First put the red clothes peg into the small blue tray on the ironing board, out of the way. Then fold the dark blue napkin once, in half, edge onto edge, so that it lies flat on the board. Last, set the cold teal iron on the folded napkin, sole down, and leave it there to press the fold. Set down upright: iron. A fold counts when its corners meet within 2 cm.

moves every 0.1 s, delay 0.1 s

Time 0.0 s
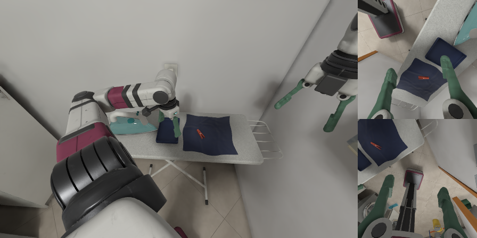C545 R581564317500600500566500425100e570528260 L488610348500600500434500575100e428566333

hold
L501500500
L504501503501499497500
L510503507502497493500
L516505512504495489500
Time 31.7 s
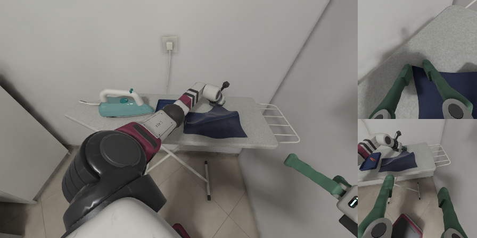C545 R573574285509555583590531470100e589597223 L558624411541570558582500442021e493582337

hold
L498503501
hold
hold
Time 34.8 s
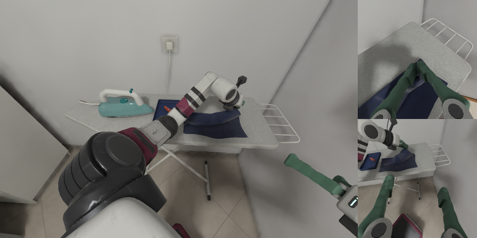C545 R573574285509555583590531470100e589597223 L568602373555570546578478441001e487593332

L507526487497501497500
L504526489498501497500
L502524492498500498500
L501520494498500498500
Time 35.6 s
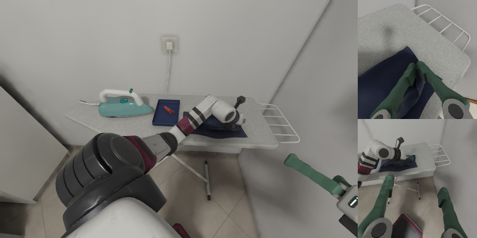C545 R573574285509555583590531470100e589597223 L572619365560569541575469442001e486604323

hold
hold
hold
hold
hold
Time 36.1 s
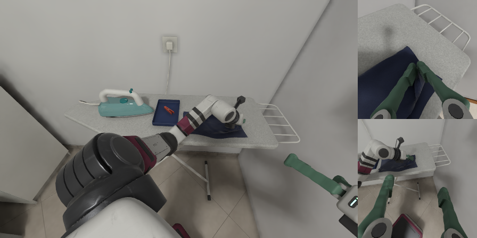C545 R573574285509555583590531470100e589597223 L572619365560569541575469442001e486604323

hold
hold
hold
hold
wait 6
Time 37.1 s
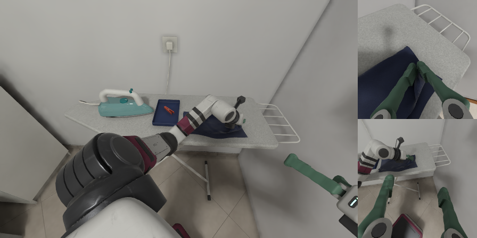C545 R573574285509555583590531470100e589597223 L572619365560569541575469442002e486604323

hold
hold
hold
hold
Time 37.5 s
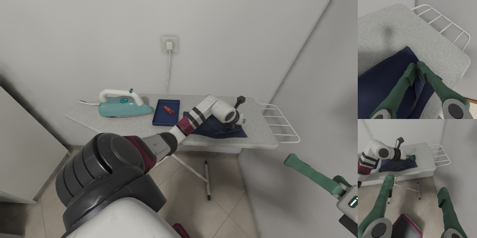C545 R573574285509555583590531470100e589597223 L572619365560569541575469442002e486604323

hold
hold
hold
hold
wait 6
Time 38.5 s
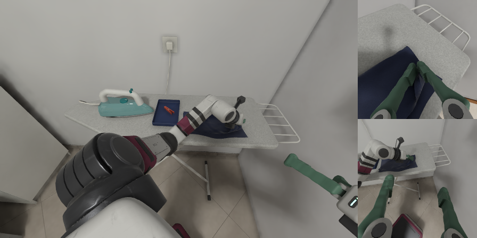C545 R573574285509555583590531470100e589597223 L572619365560569541575469442002e486604323

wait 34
L500500500500500500533
hold
hold
hold
hold
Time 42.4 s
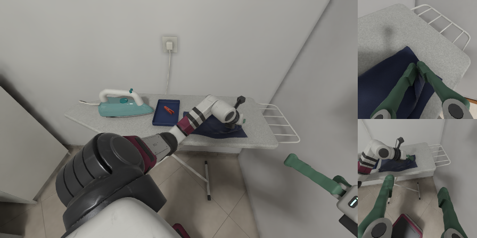C545 R573574285509555583590531470100e589597223 L572619365560569541575469442003e486604323

hold
hold
hold
hold
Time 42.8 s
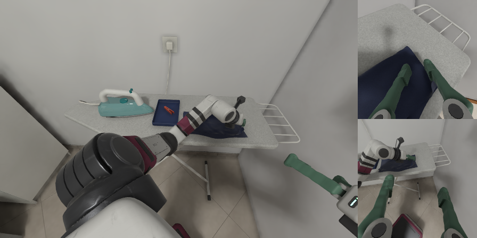C545 R573574285509555583590531470100e589597223 L572619365560569541575469442035e486604323

hold
L499497499
L497488499498498502500
L494478498494496503500
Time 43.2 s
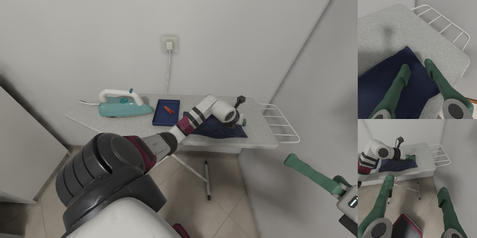C545 R573574285509555583590531470100e589597223 L571618365559569541576469442035e486604323

L487471496491495505500
L479469494489494507465
L467475492487492507500
L457485489486491508500
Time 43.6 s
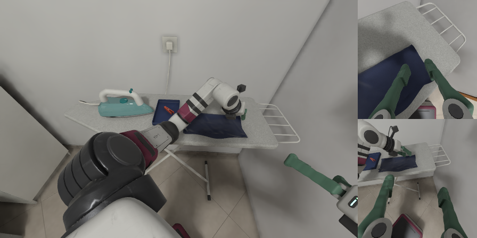C545 R573574285508555583590531470100e589597223 L564606363550579535583468453035e488596330

L453494487487492508500
L454500488488493507500
L464502491491495505500
L476501493494497504500
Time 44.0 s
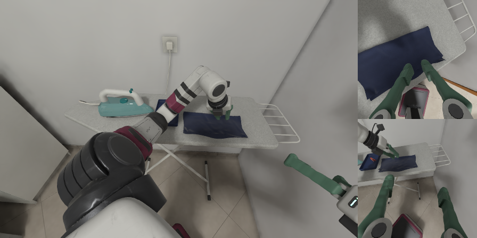C545 R573574285508555583590531470100e589597223 L545603358539588526590469469016e477590336

L488501496
hold
L500501500499500501500
hold
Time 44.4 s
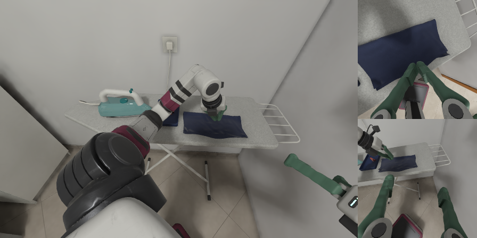C545 R573574285509555583590531470100e589597223 L540604357536590523591471472000e473589337

hold
L509504505500501501500
L520508510499502503500
L531513516499504505500
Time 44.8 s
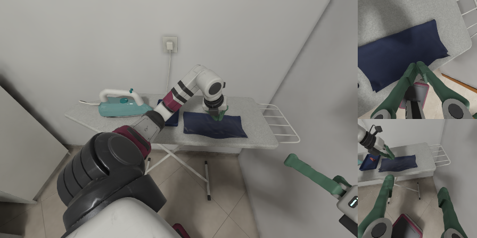C545 R573574285509555583590531470100e590597223 L545605359534591521592473471000e478589337

L538517521499505507500
L542518522499505508500
L541518522500505507500
L535518519500505506500
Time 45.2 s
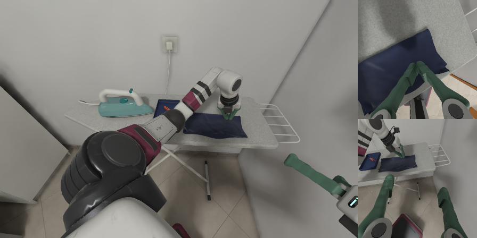C545 R573574285509555583590531470100e589597223 L562614368525595516592482464000e498583334

L527518515501504505500
L516520508
L506521503501501500500
L501518502
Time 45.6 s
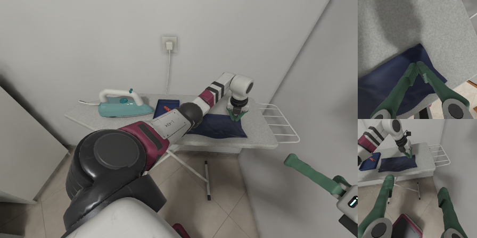C545 R573574285509555583590531470100e589597223 L569621372520597515591487461000e507576332

L500512502
L500506500
L500501500
L501501504
